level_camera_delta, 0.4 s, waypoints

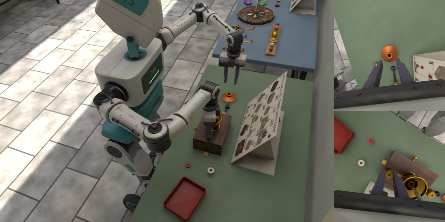R 109 963 808, 0 100 0, 5 0 100, 23. L 269 965 1169, 0 100 0, 93 0 -38, 43. Base. Camera 1093, -6 71 71, 100 8 0

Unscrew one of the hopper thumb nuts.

R500499500500452500515 L500500500 B500500500
